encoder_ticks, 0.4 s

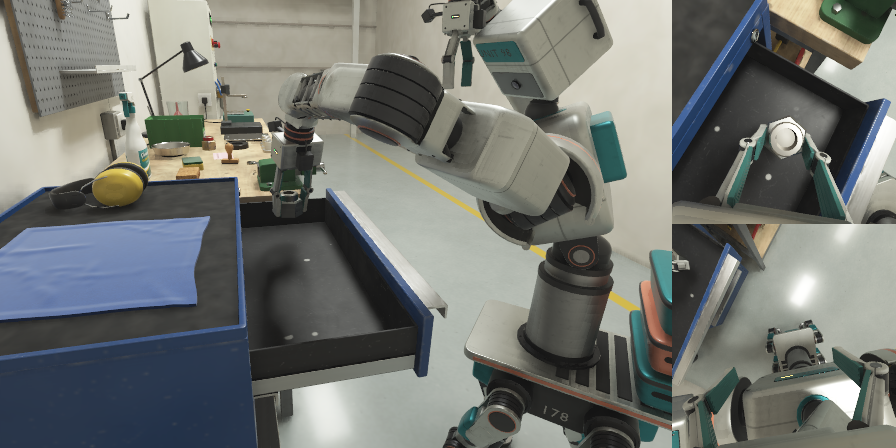R joints 166 1 -78 76 -90 141 -144, 360 44 1200, -6 0 -100, 0 -100 0, 144. L joints -14 126 46 106 -89 79 170, 644 343 936, 27 -14 -95, -47 -88 0, 55. Torso joints 128. Camera 80 1063 1248, 48 -80 -37, -85 -52 1
3936,2060,1158,2908,1018,3652,410,144,1889,3483,2566,3251,1038,2941,3979,55,128

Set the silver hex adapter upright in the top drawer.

3942,2060,1157,2904,1017,3657,404,144,1710,3409,2742,3286,889,2994,4015,43,126
